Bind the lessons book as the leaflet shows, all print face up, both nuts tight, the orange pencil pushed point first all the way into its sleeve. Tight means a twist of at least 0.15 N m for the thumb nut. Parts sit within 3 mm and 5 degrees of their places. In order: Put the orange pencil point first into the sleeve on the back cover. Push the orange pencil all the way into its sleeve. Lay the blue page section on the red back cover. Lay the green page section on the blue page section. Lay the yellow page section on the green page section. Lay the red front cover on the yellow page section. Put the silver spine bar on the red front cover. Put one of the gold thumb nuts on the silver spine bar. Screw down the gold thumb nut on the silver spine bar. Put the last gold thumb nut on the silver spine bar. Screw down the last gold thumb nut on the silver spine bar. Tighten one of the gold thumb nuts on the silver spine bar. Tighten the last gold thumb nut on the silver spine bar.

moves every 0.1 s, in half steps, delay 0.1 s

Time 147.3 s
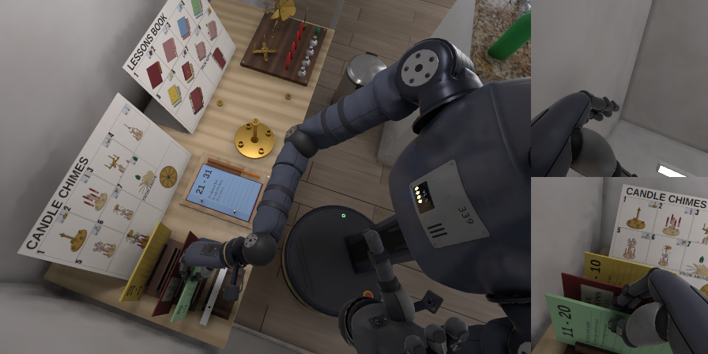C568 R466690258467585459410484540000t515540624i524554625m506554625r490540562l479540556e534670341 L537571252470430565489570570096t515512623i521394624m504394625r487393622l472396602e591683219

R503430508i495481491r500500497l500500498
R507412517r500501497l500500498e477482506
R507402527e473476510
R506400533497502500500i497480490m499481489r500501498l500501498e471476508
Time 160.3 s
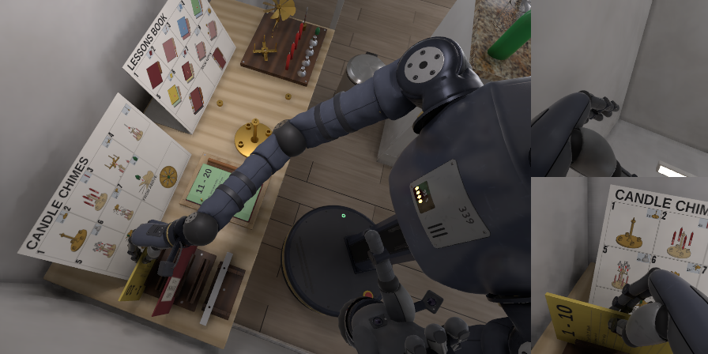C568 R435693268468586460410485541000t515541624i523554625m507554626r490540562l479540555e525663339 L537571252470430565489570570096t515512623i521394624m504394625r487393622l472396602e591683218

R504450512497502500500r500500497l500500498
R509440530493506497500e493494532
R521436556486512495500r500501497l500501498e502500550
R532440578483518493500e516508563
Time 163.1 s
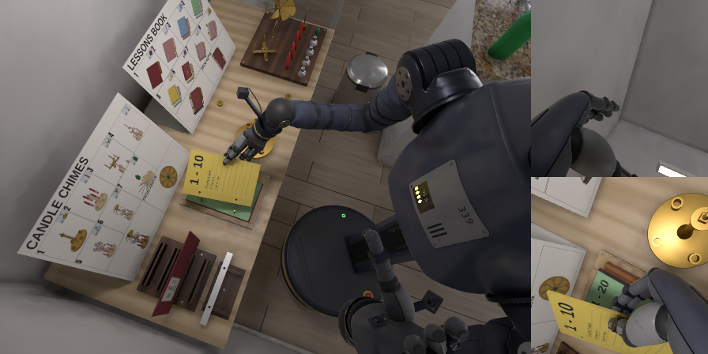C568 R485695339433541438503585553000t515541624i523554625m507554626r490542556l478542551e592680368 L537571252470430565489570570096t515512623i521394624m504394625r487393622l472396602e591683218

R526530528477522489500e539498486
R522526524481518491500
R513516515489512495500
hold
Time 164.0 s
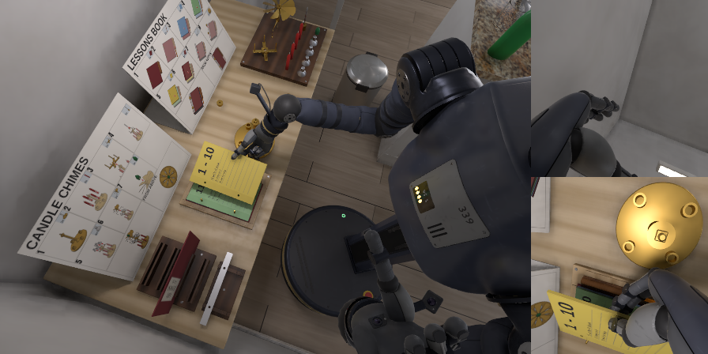C568 R489700344427536442514591539000t515541624i523554625m507554625r490542556l478542551e598680365 L537571252470430565489570570096t515512623i521394624m504394625r487393622l472396602e591683218

R490512473487498499500t505537479i497482492m498479487r500501500
R488512467484496499500
R489514468488498501500
R491514474i502479490m499482489e494502502
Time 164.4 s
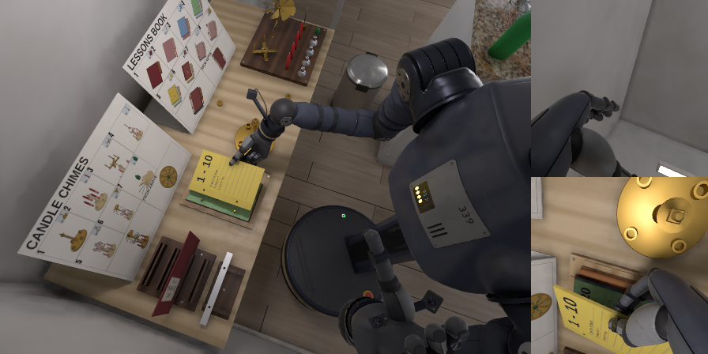C568 R487703338429531437514594530000t515541624i517555625m505552624r490543556l478542551e596681361 L537571252470430565489570570096t515512623i521394624m504394625r487393622l472396602e591683218

R495516484e495498511
R497516492
R499514496t502538478i498481491
R502510496
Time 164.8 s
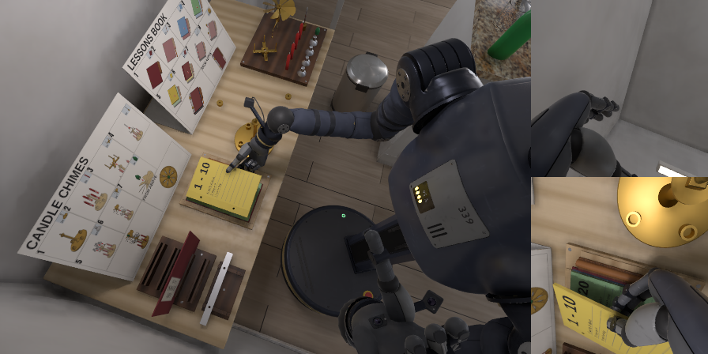C568 R486706334428530437513595530000t517540624i523554625m506553625r490543556l478542551e596681362 L537571252470430565489570570096t515512623i521394624m504394625r487393622l472396602e591683219

R505508496
R503506498t501537479i500479490
R498504501
R494502505
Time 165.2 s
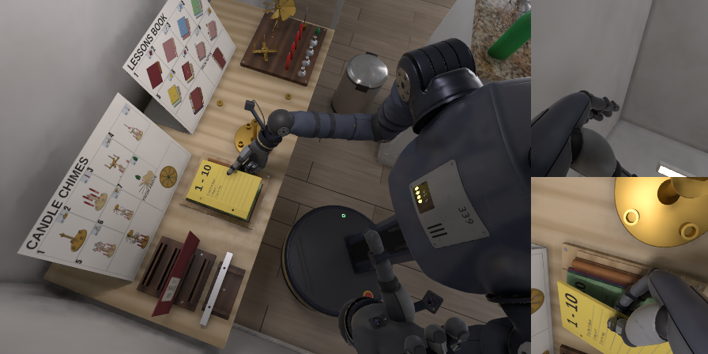C568 R486708334428530437513595530000t516541624i520555625m506552625r490543556l478542551e597681361 L537571252470430565489570570096t515512623i521394624m504394625r487393622l472396602e591683218

R494502505
Ri498481491
R500502497e499498508
R505502496t500537479i497483492e501496514
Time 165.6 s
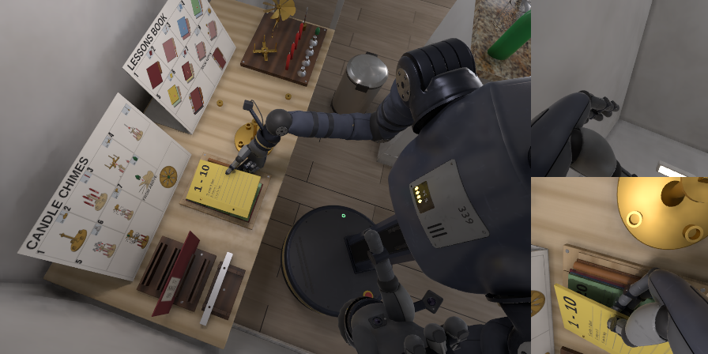C568 R485708334428530437513595530000t516540624i526554625m506553625r490543556l478542551e596681362 L537571252470430565489570570096t515512623i521394624m504394625r487393622l472396602e591683218

R505504496t500538478i493488494e503496510
Rt501539478i493490496
Ri493489495
Rt503537479i495486493
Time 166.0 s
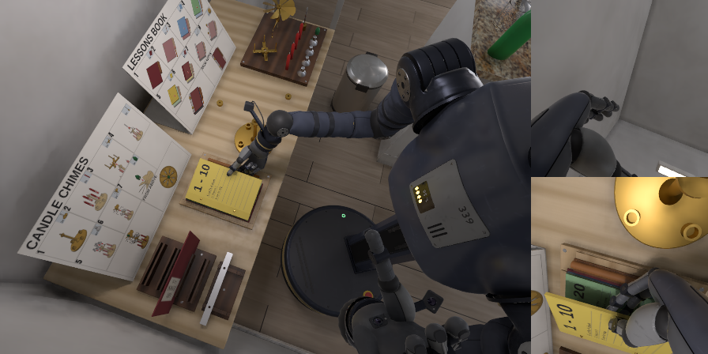C568 R486709334428530437513595530000t514541624i525554625m506554626r490543556l478542551e596681364 L537571252470430565489570570096t515512623i521394624m504394625r487393622l472396602e591683219

Ri495484492
hold
R502500499502500499500t502529486i497488495m499484491
R500496497508500497500t500510497i500496499m500494498
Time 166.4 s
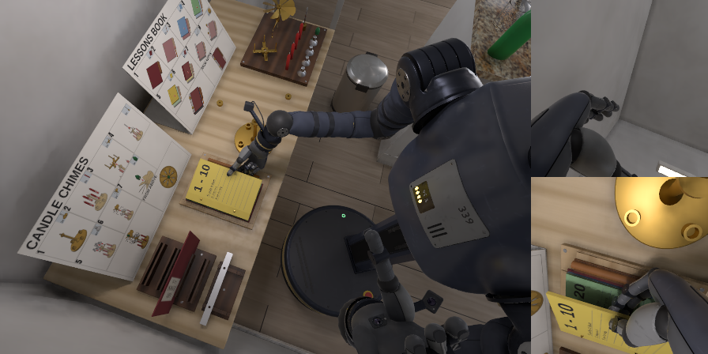C568 R486709334428530437514594530000t514541624i523554625m506554626r490543556l478542551e596681364 L537571252470430565489570570096t515512623i521394624m504394625r487393622l472396602e591683219

R499492496515500494500t500499500i501501500m500501500
R499488491523498491500t500498500i500502500m500502500
R496488488532498489500t500497499i500503499m500503499
R496496488536500489500t500496499i500503499m500503499
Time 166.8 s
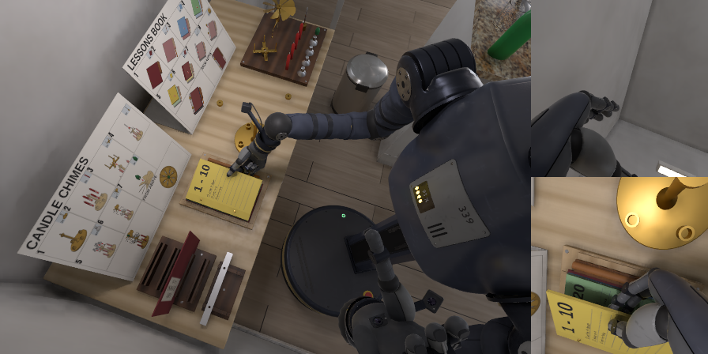C568 R486708333431545443519587545004t514538624i525558625m506558626r490543556l478542551e591682363 L537571252470430565489570570096t515512623i521394624m504394625r487393622l472396602e591683219

R497504490536502489500t500491500i500508500m500509499r500498503l500498503
R497508492535500487500i500509500r500497504
R498510494535500487500i499505500m500505500r500498507l501498507
R498510497536502489500t501498500i499500500m500500501
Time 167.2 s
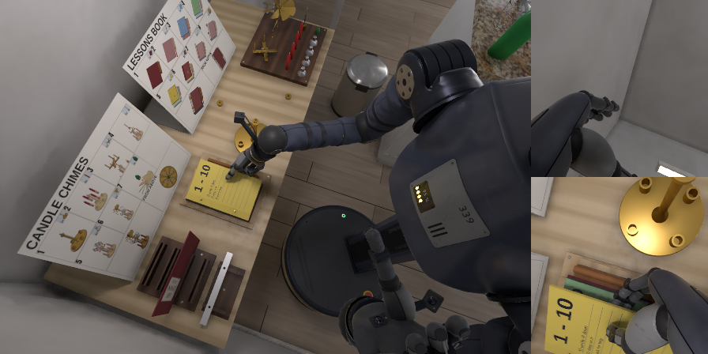C568 R486710332436564457525570566021t514530624i524567625m506566625r490540561l478540555e582683361 L537571252470430565489570570096t515512623i521394624m504394625r487393622l472396602e591683219

R500510503535502490500m500499500r500500504l500499503e462500495
R503504510529502492500i500497500r500500502l500500503
R504500519521500492500i500497500r500500502
R506496523515500494500
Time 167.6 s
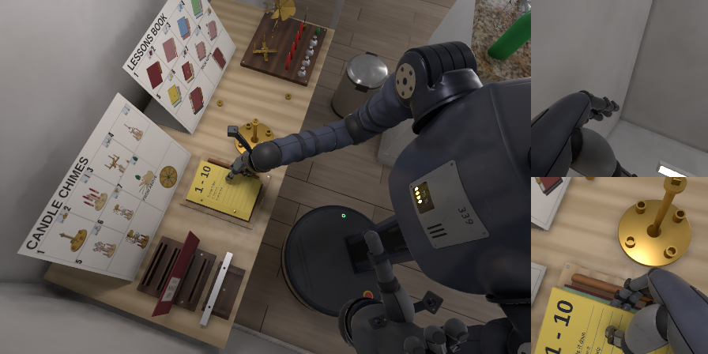C568 R486711335441576472530553579020t515529624i524565625m506565625r490540565l479539559e576683360 L537571252470430565489570570096t515512623i521394624m504394625r487393622l472396602e591683219

R509492523510500497500
R510480520509500499500i500501500
R507464517509498499500
R501442504511486502500e476490522
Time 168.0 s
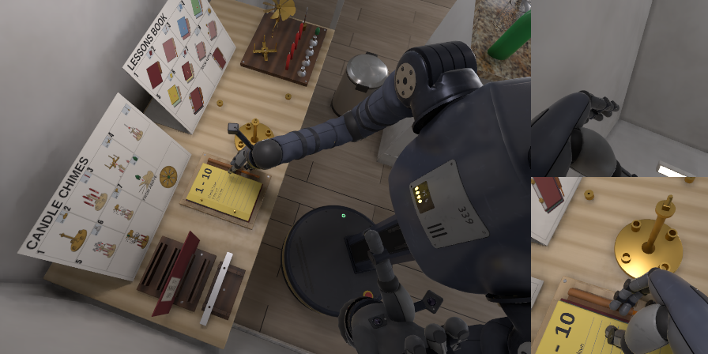C568 R488707340442578478531546583020t515529624i524564625m506565625r490540566l479539560e576682363 L537571252470430565489570570096t515512623i521394624m504394625r487393622l472396602e591683219

R495426489514474505500e466488527
R490426473515466507500e461488521
R485436462515466507500e457488512
R479452454515466507500
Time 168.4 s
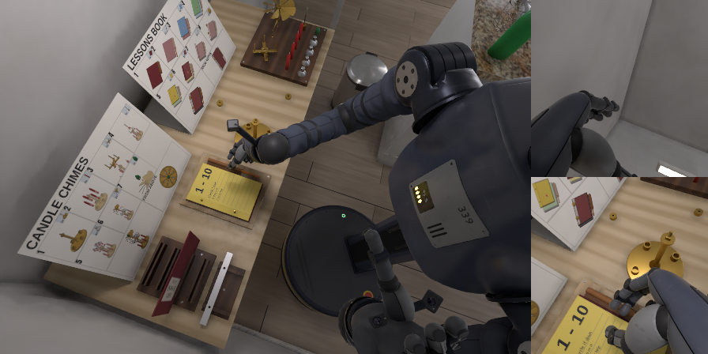C568 R486692335444578473509538592020t515529624i524565625m506565625r490540566l479539560e568679367 L537571252470430565489570570096t515512623i521394624m504394625r487393622l472396602e591683219

R474466447515466507500
R474476440515466507500
R476482436513466508500
R475484434514464509500
